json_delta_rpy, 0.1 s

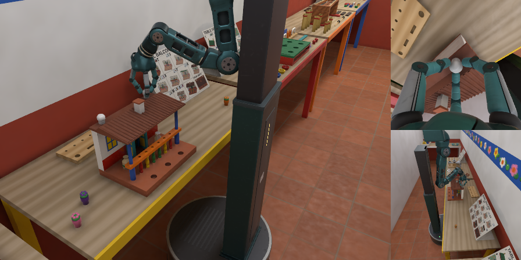R 308 93 239, 0 0 -100, -97 -23 0, 28, tips 0 -22 152, 20 11 152, -19 11 153. Base. Camera -396 1035 774, 39 -76 -53, -89 -46 0

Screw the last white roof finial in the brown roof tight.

{"arm": {"grip": 0.07, "thumb": {"thumb_x": 0.0, "thumb_y": 1.6, "thumb_z": -0.8}, "index": {"index_x": -3.1, "index_y": -2.2, "index_z": -1.8}, "middle": {"middle_x": 4.1, "middle_y": -1.2, "middle_z": -1.6}}}
